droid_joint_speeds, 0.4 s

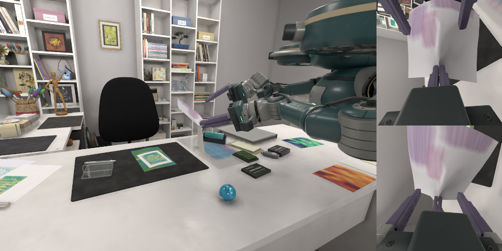R joints 73 20 -70 103 -140 55 -46, 462 83 220, 64 61 -46, -38 -27 -88, 80. L joints 65 60 -77 128 10 -61 5, 473 166 189, 92 -14 -35, -38 -27 -89, 2. Torso joints 457. Camera 332 750 348, 31 -91 -27, -94 -33 3

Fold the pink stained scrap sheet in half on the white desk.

[0.00, -0.07, -0.02, -0.12, -0.02, -0.05, -0.03, 0.00, 0.00, 0.00, 0.00, 0.00, 0.00, 0.00, 0.00, 1.00, -0.001]
